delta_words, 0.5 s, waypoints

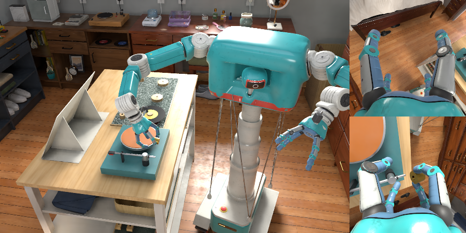R -122 869 1041, 42 91 -1, 47 -23 -85, 57, tips 0 -48 123, 24 0 122, 0 23 122, -33 0 124. L 342 652 705, -63 61 -48, -72 -69 9, 126, tips 0 73 123, 73 0 123, 0 -73 123, -73 0 123. Base. Camera 1026, -2 58 81, 100 3 0

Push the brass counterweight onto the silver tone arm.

R right 11 down 61 near 36 tipnear 6 ccw 2 tipright 4 close 16t500500500i479500490m500480490r500500500 L right 1 up 1 B501500500
